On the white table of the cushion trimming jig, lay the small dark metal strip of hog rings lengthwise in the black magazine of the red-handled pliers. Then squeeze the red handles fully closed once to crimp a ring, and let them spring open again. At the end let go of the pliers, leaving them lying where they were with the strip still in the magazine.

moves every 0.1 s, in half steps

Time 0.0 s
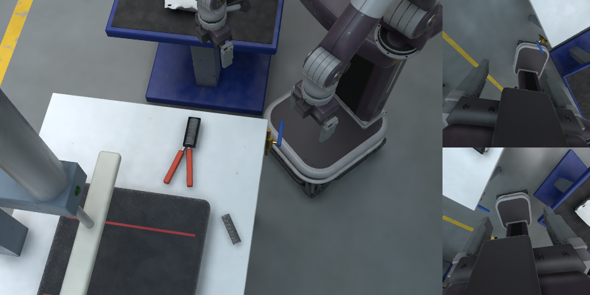C566 R489803457501600501441500581094e525704500 L546783393501600501442500581094e588691435

R501498502 L501498502
L490500491499502502500
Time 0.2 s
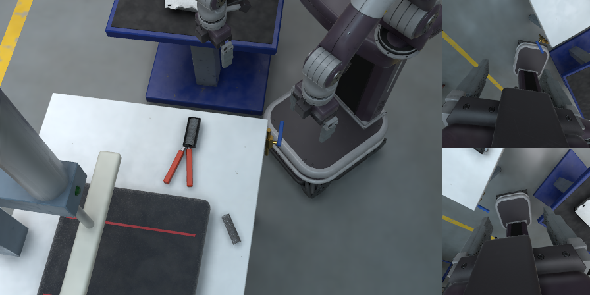C566 R489803457501600501441500581094e525704500 L546783393501600501442500581094e588691435

L470504471497504505500
L450512454495506509500
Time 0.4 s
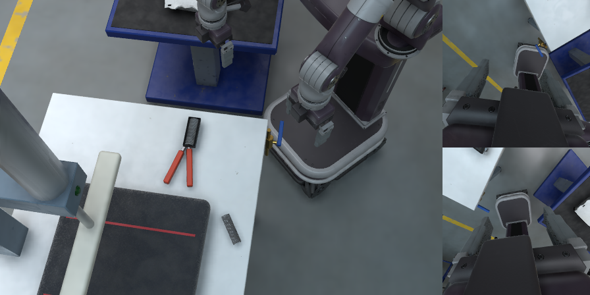C566 R490803457501600501441500581094e525704500 L542783389498600499443499582094e586692433

L435522439495508511500
L431532434494510513500
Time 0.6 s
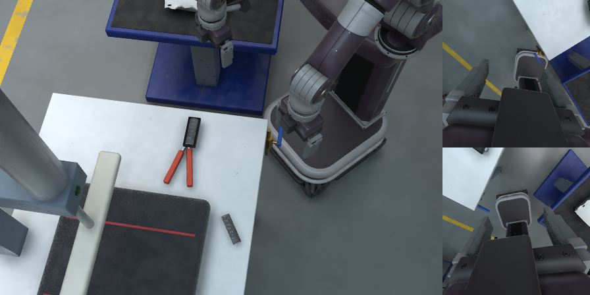C566 R489803457501600501441500581094e525704499 L535786382495600498446498584094e581696428

L431540432493510512500
L433546434493510512500
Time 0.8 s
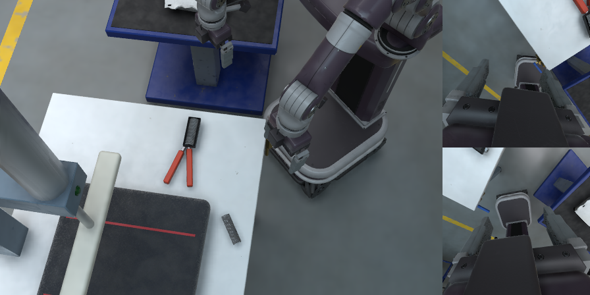C566 R489803457501600501441500581094e525704500 L527790375491600497449498586094e576700423

L432550436492508514500
L434556437490508514500
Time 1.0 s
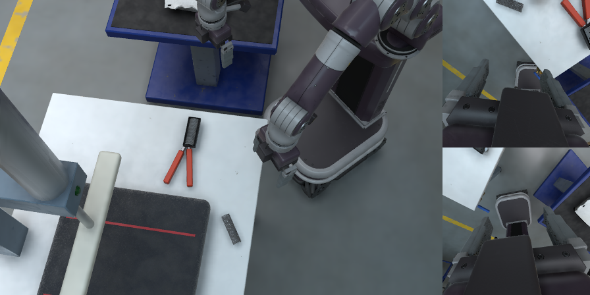C566 R489803457501600501441500581094e525704500 L520796368486599495452497588094e571706417

L436560437491508512500
L439562442491508512500
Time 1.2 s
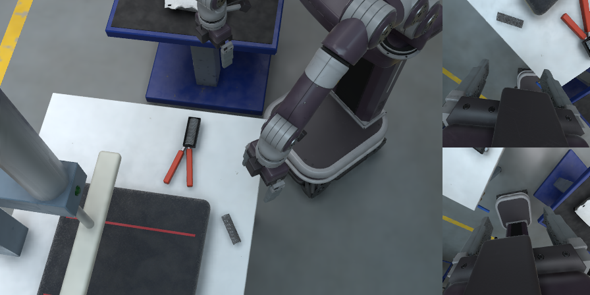C566 R489803457501600501441500581094e525704500 L513803362483598493455498589094e567714412

L442566445493508512500
L444570446493508512500
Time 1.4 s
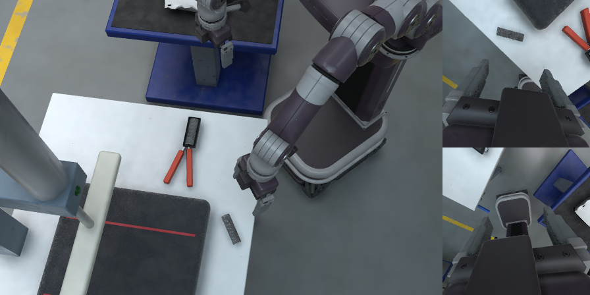C566 R489803457501600501441500581094e525704500 L507810356479597492457498590094e563722408

L447574449491508510500
L452580454491506510500
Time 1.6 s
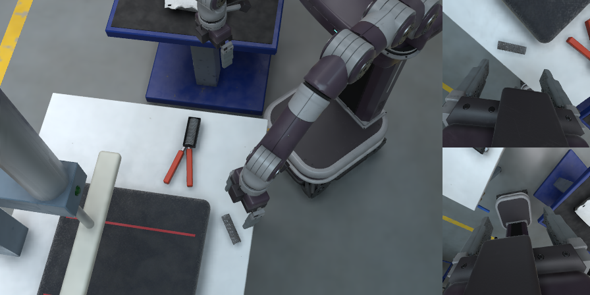C566 R489803457501600501441500581094e525704500 L502818351476597490460499592094e559731403

L458584462494504509500
L470578473494504507500
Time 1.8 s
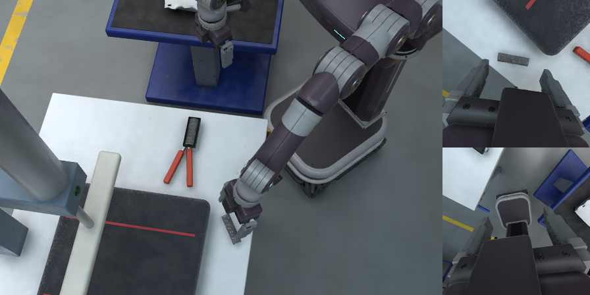C566 R489803457501600501441500581094e525704500 L498827347473596490461499592094e557742400

L483568485
L493544494
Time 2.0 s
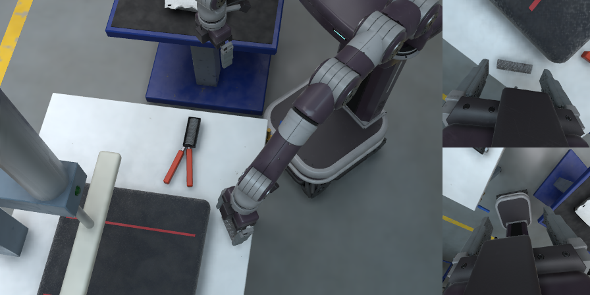C566 R489803457501600501441500581094e525704500 L496832346473596489462500593094e555750399

L498518499
hold
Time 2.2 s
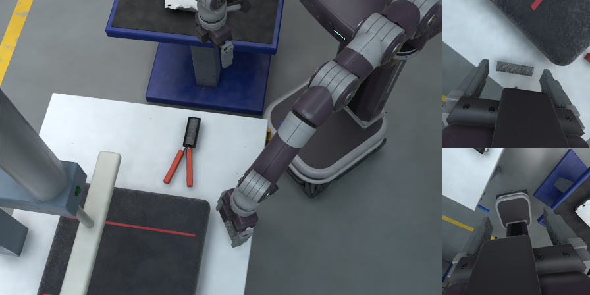C566 R489803457501600501441500581094e525704500 L496835345472595489462500593094e555752399

L501498502499500502500
hold
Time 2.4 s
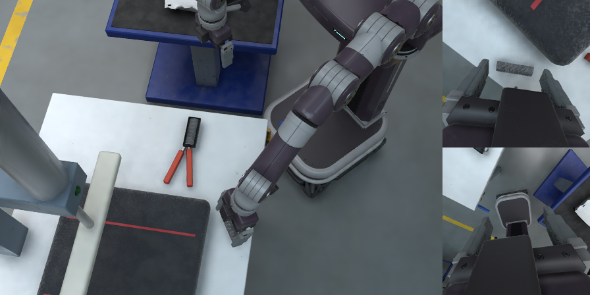C566 R489803457501600501441500581094e525704500 L496835345472595489462500593094e555752399

hold
hold
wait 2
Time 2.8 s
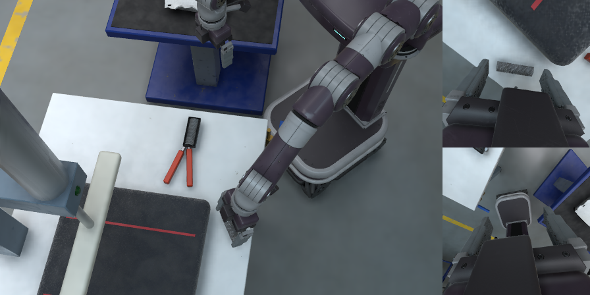C566 R489803457501600501441500581094e525704500 L496835345471595489462500593094e555752398

L501494504
hold
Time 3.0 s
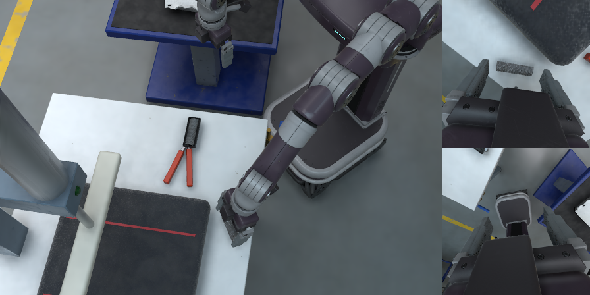C566 R489803457501600501441500581094e525704500 L496834345471595489462500593094e555751399

hold
L501500502
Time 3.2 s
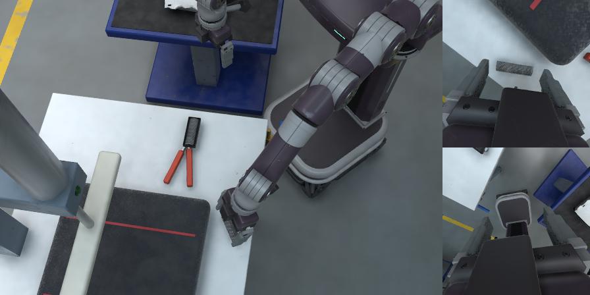C566 R489803457501600501441500581094e525704500 L496834345471595489462500593094e555751399

L501512502
L503526505
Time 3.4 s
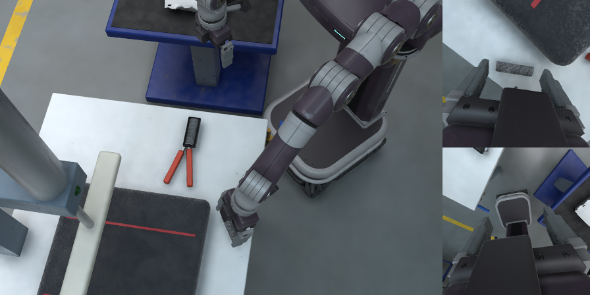C566 R489803457501600501441500581094e525704500 L496836345471595489462500593094e555752398

L503532505500498500500
L501532504
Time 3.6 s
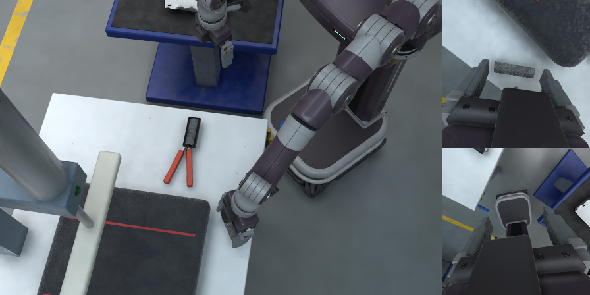C566 R489803457501600501441500581094e525704500 L496840346472595489461500592094e555754398

L501524502
L501516502
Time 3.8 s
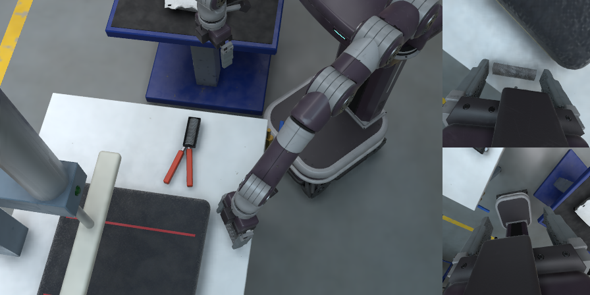C566 R489803457501600501441500581094e525704500 L496843346472595489461500592094e555757398

L501506502
hold
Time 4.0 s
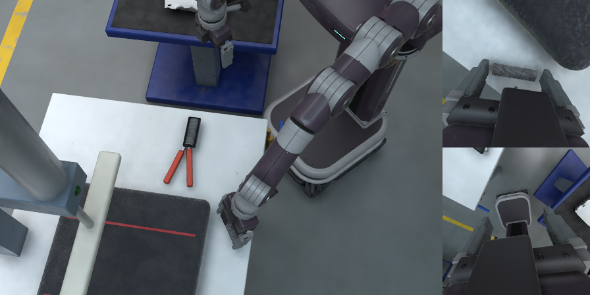C566 R489803457501600501441500581094e525704500 L496843346472595488461500592094e555758398

L501498502
L501498502498500499481
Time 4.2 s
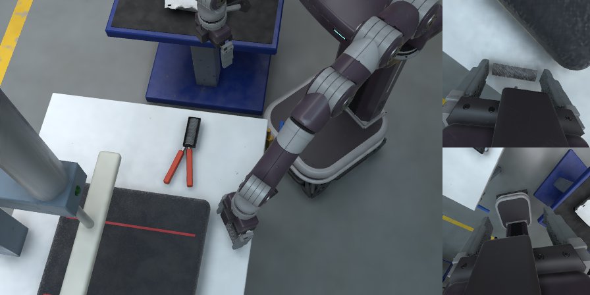C566 R489803457501600501441500581094e525704500 L496843346472595488461500592094e555758398

hold
hold
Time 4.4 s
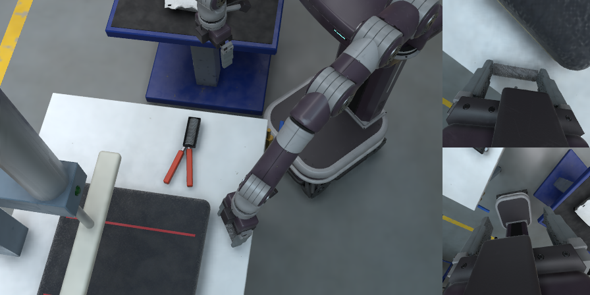C566 R489803457501600501441500581094e525704500 L496843346472595488461500592081e554758398

hold
hold
L501498502500500500491
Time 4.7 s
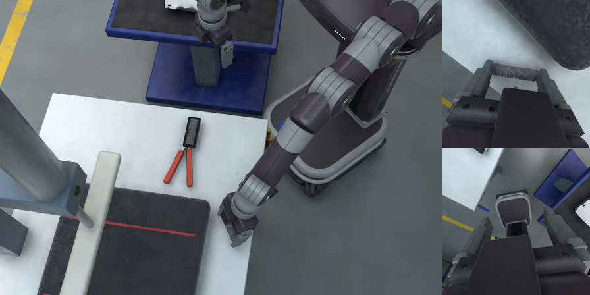C566 R489803457501600501441500581094e525704500 L496843346472595488461500592081e554758398

hold
hold
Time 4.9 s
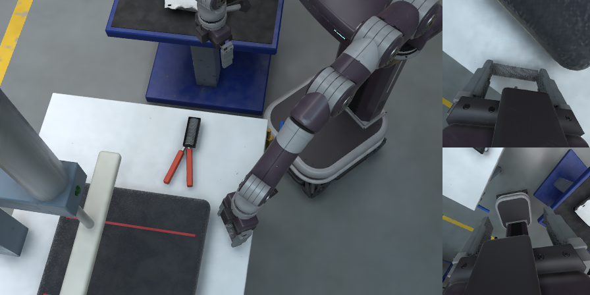C566 R489803457501600501441500581094e525704500 L496843346472595488461500592081e554758398

L501476504
L501456513500502500500
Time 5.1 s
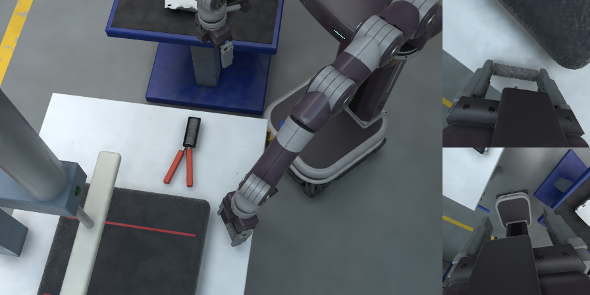C566 R489803457501600501441500581094e525704500 L496842346472595488461500592081e555756398

L498440539500508500500
L495440567500514500500
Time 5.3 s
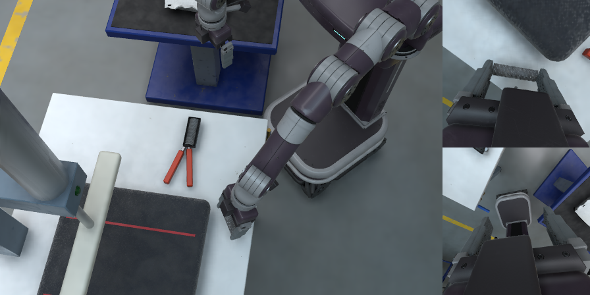C566 R489803457501600501441500581094e525704500 L496837349471595488464500593081e555749400

L489446586501518498500
L486460598503520497500
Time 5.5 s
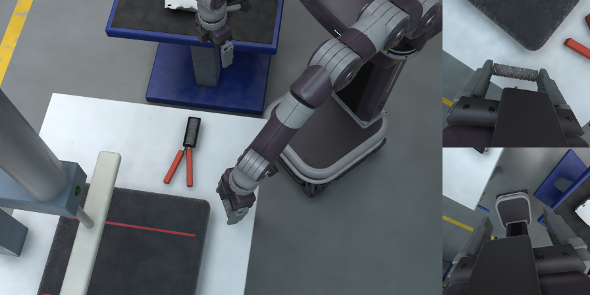C566 R490803457501600501441500581094e525704500 L494830360471595490471501596081e554740404

L481472603502522499500
L477478603502522499500
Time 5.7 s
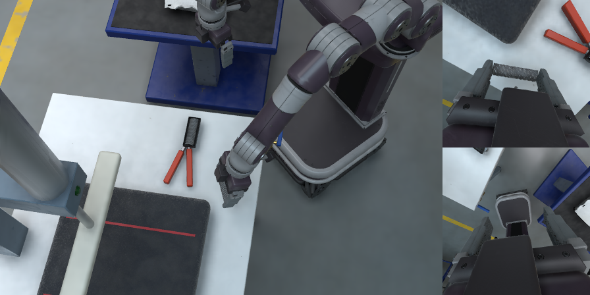C566 R489803457501600501441500581094e525704500 L492828370470595493479501598081e553734409

L471484602501522498500
L466490603500524500500
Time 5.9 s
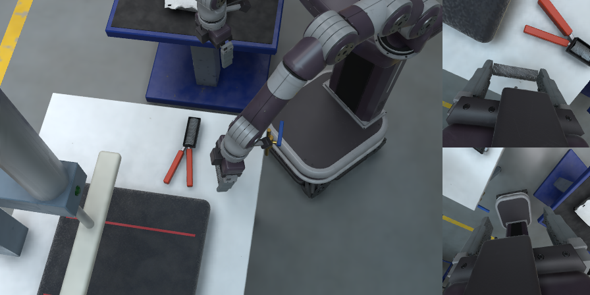C566 R489803457501600501441500581094e525704500 L490827378471595495484501599081e552731414

L461496601502524501500
L457498598502524501500
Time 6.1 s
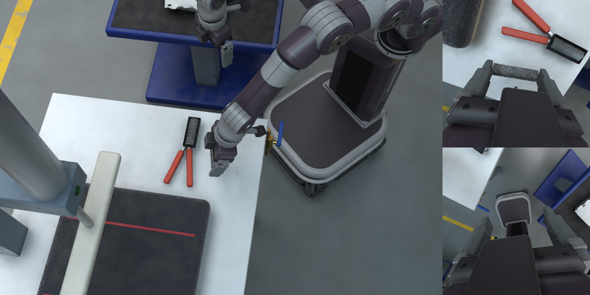C566 R489803457501600501441500581094e525704500 L485826391470595498495500600081e550729419

L452504595502522501500
L448508594501522502500
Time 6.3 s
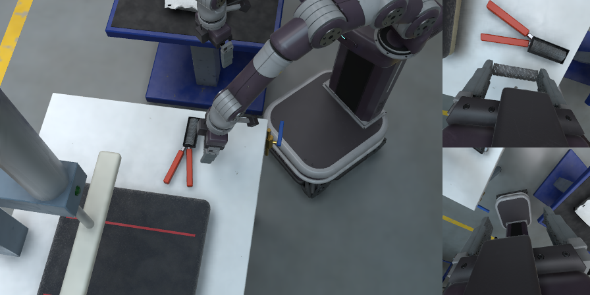C566 R489803457501600501441500581094e525704500 L480827401470595501503500600081e547729424

L445516589501522502500
L446522579499520502500
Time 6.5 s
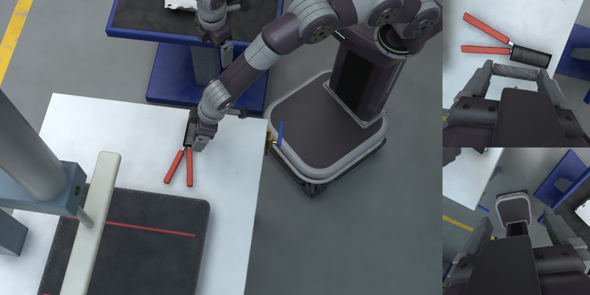C566 R489803457501600501441500581094e525704500 L474829410470595503511500599081e544732428

L460530558499516502500
L474530536501510502500
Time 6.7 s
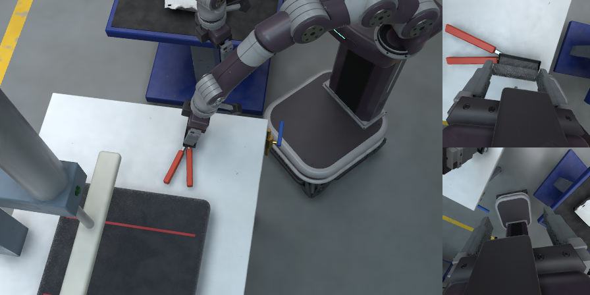C566 R489803457501600501441500581094e525704500 L471831414470595504515501599081e540735431

L489518518
L498506508
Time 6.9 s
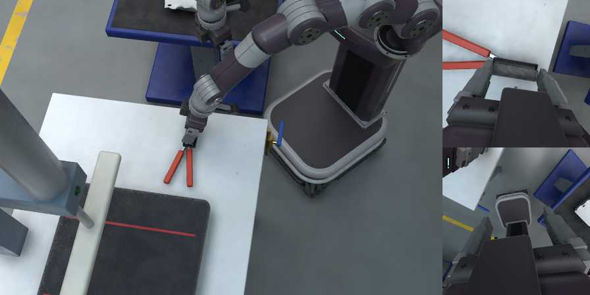C566 R489803457501600501441500581094e525704500 L469834416470595505517500599081e539738432

hold
L502498501
L502500499
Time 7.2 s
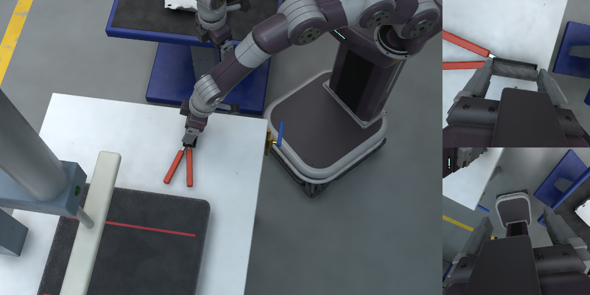C566 R489803457501600501441500581094e525704500 L469834417469595505516500599081e539738432

L501510498
L500520500498500499500
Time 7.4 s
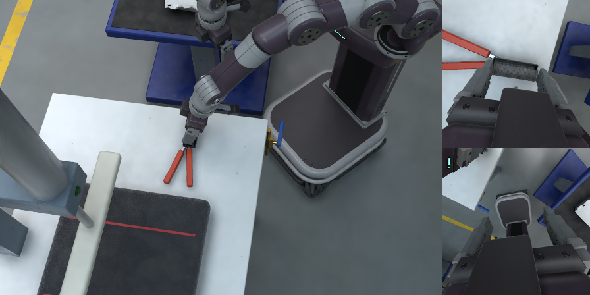C566 R489803457501600501441500581094e525704500 L469835416469595505516500599081e539739432

L502522501
L502516501
